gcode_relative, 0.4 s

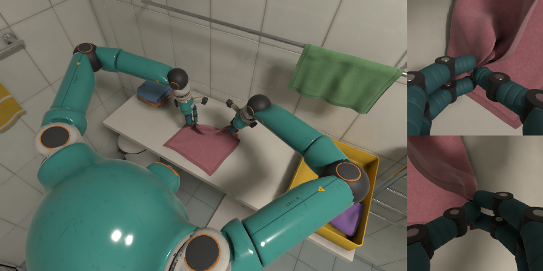R 525 -22 967, 23 42 -88, 97 -6 22, 0, tips 0 -3 143, 12 6 146, -12 3 144. L 467 140 940, 13 -9 -99, -85 -53 -6, 0, tips 0 6 143, 12 -7 145, -12 -6 144. Base. Camera -11 -280 1667, 48 37 -79, 58 -81 -2

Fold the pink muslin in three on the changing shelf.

T1 G91 G1 X-0.4 Y-0.5 Z2.1 A-3.3 B-0.4 C-0.8 S0.0
T2 G91 G1 X14.2 Y12.4 Z19.4 A0.3 B-4.3 C-10.0 S0.6
